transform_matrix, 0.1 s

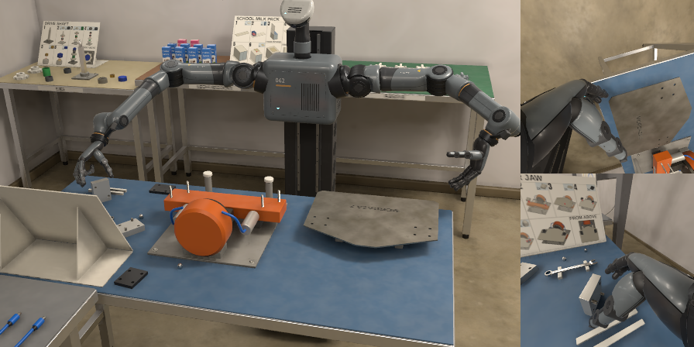R 584 -630 78, 35 43 -83, 77 -64 -1, 86, tips 17 -5 124, 28 98 125, 6 98 125, -13 40 67. L 436 580 160, 41 -88 -26, 11 -24 97, 96, tips 17 13 122, 29 -106 123, 6 -107 125, -18 -107 121. Base. Camera 2335 511 990, -87 -26 -41, -28 96 -3
right matrix: 0.540 0.766 0.349 0.584 0.631 -0.643 0.434 -0.630 0.556 -0.014 -0.831 0.078; gripper: 0.086; thumb: 0.017 -0.005 0.124; index: 0.028 0.098 0.125; middle: 0.006 0.098 0.125; ring: -0.013 0.040 0.067
left matrix: 0.907 0.105 0.408 0.436 0.421 -0.238 -0.875 0.580 0.005 0.966 -0.260 0.160; gripper: 0.096; thumb: 0.017 0.013 0.122; index: 0.029 -0.106 0.123; middle: 0.006 -0.107 0.125; ring: -0.018 -0.107 0.121
base: 0.000 0.000 0.000

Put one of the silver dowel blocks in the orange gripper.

right matrix: 0.475 0.768 0.430 0.582 0.543 -0.640 0.543 -0.632 0.692 -0.024 -0.721 0.069; gripper: 0.087; middle: 0.006 0.099 0.125; ring: -0.013 0.040 0.066
left matrix: 0.907 0.105 0.408 0.436 0.421 -0.238 -0.875 0.580 0.005 0.965 -0.260 0.160; index: 0.029 -0.106 0.124
